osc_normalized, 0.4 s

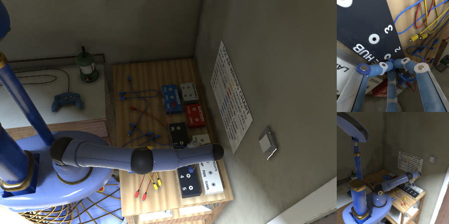R 578 40 865, -32 47 -82, -45 69 57, 6, tips 0 -8 143, 12 4 144, -12 4 144. Base. Camera 350 -536 2098, 12 55 -83, 99 -15 4

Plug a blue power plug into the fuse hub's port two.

[0.002, 0.000, -0.050, -0.009, -0.003, 0.000, 0.84, 0.000, 0.000, 0.006, 0.000, 0.000, 0.000, 0.000, 0.000, 0.000, 0.000, 0.000, 0.000]
